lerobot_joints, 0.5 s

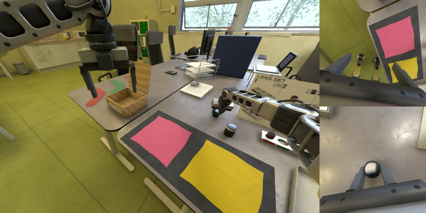R joints 67 53 -76 44 73 -55 27, 575 -565 36, 34 -22 -91, -54 -84 0, 39. L joints 108 11 -81 72 -76 107 -115, 466 22 337, 0 0 -100, 0 -100 0, 110. Torso joints 337. Base. Camera 124 -25 497, 78 -23 -58, -28 -96 0
{"right_j1.pos": 67.4, "right_j2.pos": 53.1, "right_j3.pos": -75.9, "right_j4.pos": 43.5, "right_j5.pos": 73.0, "right_j6.pos": -55.4, "right_j7.pos": 26.7, "right_grip.pos": 35, "left_j1.pos": 108.1, "left_j2.pos": 11.2, "left_j3.pos": -80.7, "left_j4.pos": 72.2, "left_j5.pos": -76.4, "left_j6.pos": 107.2, "left_j7.pos": -115.4, "left_grip.pos": 100, "t1.pos": 337.3, "forward.pos": 0.0, "left.pos": 0.0, "turn_left.pos": 0.0}

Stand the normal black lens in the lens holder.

{"right_j1.pos": 71.6, "right_j2.pos": 58.8, "right_j3.pos": -74.4, "right_j4.pos": 51.9, "right_j5.pos": 71.6, "right_j6.pos": -62.4, "right_j7.pos": 28.4, "right_grip.pos": 27, "left_j1.pos": 108.1, "left_j2.pos": 11.2, "left_j3.pos": -80.7, "left_j4.pos": 72.2, "left_j5.pos": -76.4, "left_j6.pos": 107.2, "left_j7.pos": -115.4, "left_grip.pos": 100, "t1.pos": 337.3, "forward.pos": -0.2, "left.pos": -0.1, "turn_left.pos": 0.0}
